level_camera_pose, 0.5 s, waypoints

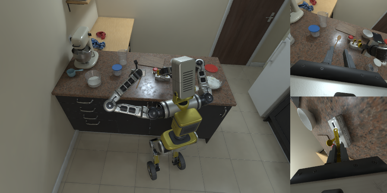R 212 1074 1266, 6 74 67, -25 66 -71, 12. L -24 882 1075, 3 53 85, 100 0 -3, 30. Base. Camera 1213, 2 74 67, 100 -3 0
R553768566506574567475566429012 L494721519503553585600500497030 B500500500

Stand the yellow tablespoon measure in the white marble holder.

R560764573506570571421547460000
